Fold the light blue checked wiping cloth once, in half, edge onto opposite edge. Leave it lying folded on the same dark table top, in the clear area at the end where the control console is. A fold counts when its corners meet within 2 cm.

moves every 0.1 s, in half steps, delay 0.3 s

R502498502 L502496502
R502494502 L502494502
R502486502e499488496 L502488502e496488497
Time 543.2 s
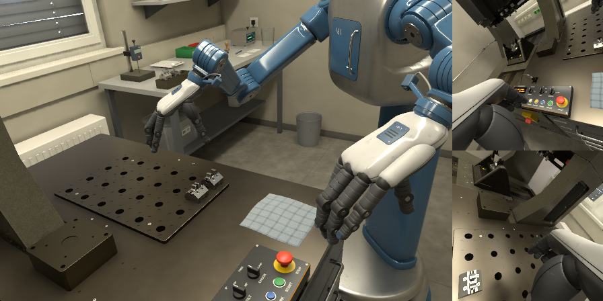C527 R455619497500600500402500479137t521485675i530648677m506649678r482650673l460647646e511607602 L555604378500600501598499520136t521515675i530352677m506351678r482350673l460353646e678599399

R502476502e501478496 L502478502e498478498
R502468502e501468496 L502466502e498466498
R503462505e501462496 L503458505e498460498
R501452504e499456496 L503450505e497454495
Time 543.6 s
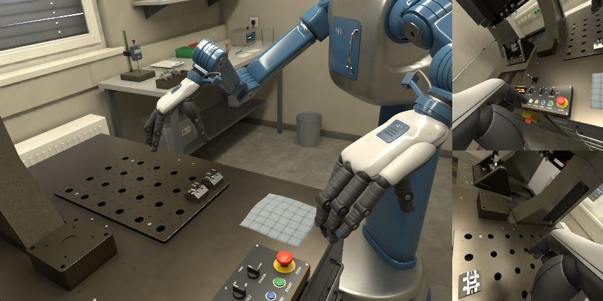C527 R455616497500600500402500479137t521485675i530648677m506649678r482650673l460647646e510605602 L555602378501600501598499520136t521515675i530352677m506351678r482350673l460353646e678596399

R502444502e497452493 L502444502e493450493
R502446502e497452491 L502446502e495450493
R502452502e499454494 L502454502e497454495
R502458502e499458496 L502458502e498456498
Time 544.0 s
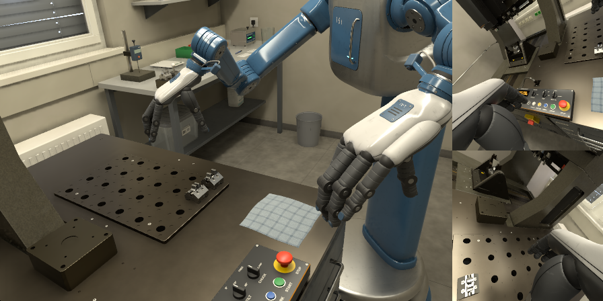C527 R455607497500600500402500479137t521485675i530648677m506649678r482650673l460647646e510596602 L555592378500600501598499520136t521515675i530352677m506351678r482350673l460353646e678587399

R502456502e499458496 L502456502e497456495
R502458502e499458496 L502456502e496458497
R502456502e501458496 L501456504e496456497
R504454503e501456494 L501454504e496454497
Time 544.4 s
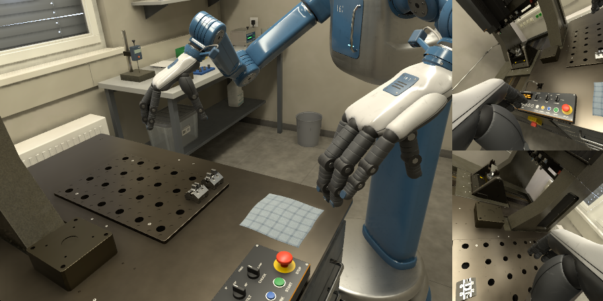C527 R455597497500600500402500479137t521485675i530648677m506649678r482650673l460647646e510587602 L555583378501600501598499520136t521515675i530352677m506351678r482350673l460353646e678578399

R504452503e499454496 L504452503e497452495
R502456502e499456496 L504456503e498456498
R502456502e499458496 L502456502e496456497
R502458502e501458496 L501458504e496456497
